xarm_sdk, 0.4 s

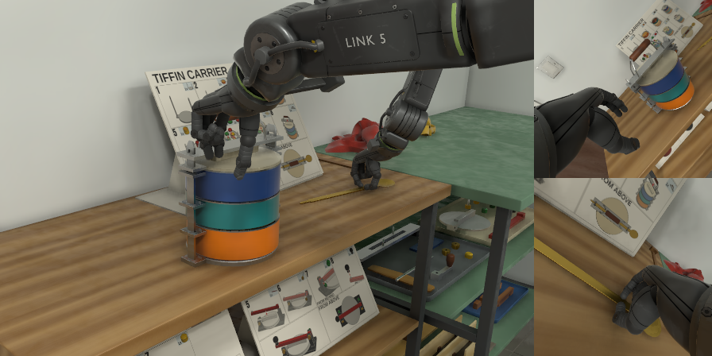R 401 -354 1, 0 0 -100, 68 -73 0, 2, tips 14 28 90, 15 48 92, 5 38 53, -9 36 47, -19 35 43. L 557 247 214, 15 -13 -98, -74 65 -19, 46, tips 13 -10 105, 20 -69 105, 6 -69 105, -8 -34 56, -18 -33 50. Base. Camera 366 941 414, 19 -94 -29, -98 -21 3
right.set_servo_cartesian([401.4, -354.0, 0.9, 180.0, 0.1, 42.8])
right.set_gripper_position(22)
right.move_thumb(14.0, 28.0, 90.4)
right.move_index(15.3, 47.7, 92.2)
right.move_middle(5.1, 37.8, 53.1)
right.move_ring(-8.6, 35.7, 47.3)
right.move_little(-18.6, 34.8, 43.1)
left.set_servo_cartesian([557.1, 246.6, 214.2, -168.9, 0.1, -131.4])
left.set_gripper_position(486)
left.move_thumb(12.6, -10.1, 104.5)
left.move_index(20.1, -68.6, 105.3)
left.move_middle(5.7, -68.8, 105.1)
left.move_ring(-8.4, -34.2, 55.6)
left.move_little(-17.6, -33.0, 50.2)
base.move(0.0, 0.0, 0.0)

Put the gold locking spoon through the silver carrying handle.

right.set_servo_cartesian([401.5, -350.8, -0.4, 180.1, 0.2, 45.2])
right.set_gripper_position(114)
right.move_thumb(14.1, 20.6, 90.2)
right.move_index(14.4, 55.3, 91.7)
right.move_middle(5.0, 37.8, 54.5)
right.move_ring(-8.6, 35.7, 48.3)
right.move_little(-18.4, 34.8, 44.5)
left.set_servo_cartesian([557.1, 246.5, 214.3, -168.9, 0.1, -131.4])
left.move_thumb(12.5, -10.3, 104.5)
left.move_index(20.1, -68.8, 105.3)
left.move_little(-17.4, -33.1, 50.3)
base.move(0.0, -0.1, 0.0)
